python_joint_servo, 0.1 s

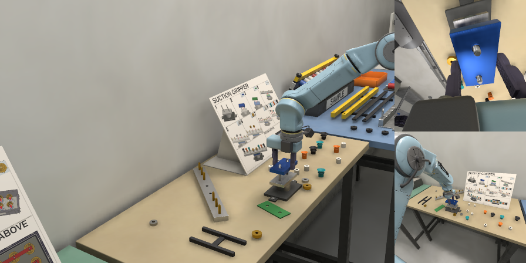R joints 5 36 16 95 -28 59 -91, 595 47 98, 0 0 -100, 100 0 0, 49. Torso joints 498. Base. Camera 28 1300 715, 56 -76 -34, -81 -58 -5
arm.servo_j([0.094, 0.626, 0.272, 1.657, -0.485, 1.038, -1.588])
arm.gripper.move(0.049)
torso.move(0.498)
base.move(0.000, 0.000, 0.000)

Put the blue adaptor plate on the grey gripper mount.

arm.servo_j([0.091, 0.633, 0.270, 1.662, -0.483, 1.022, -1.579])
arm.gripper.move(0.040)
